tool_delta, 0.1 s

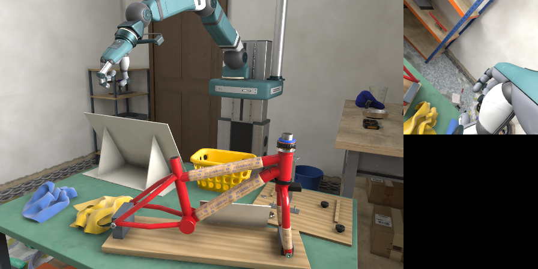R -247 89 831, -10 99 5, -44 0 -90, 29, tips 16 17 107, 16 77 108, 6 44 74. Base. Camera 1234, 0 26 97, 100 -2 0

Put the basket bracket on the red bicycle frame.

R499500499500500500501t499500500i500500500m500500500 B500500542
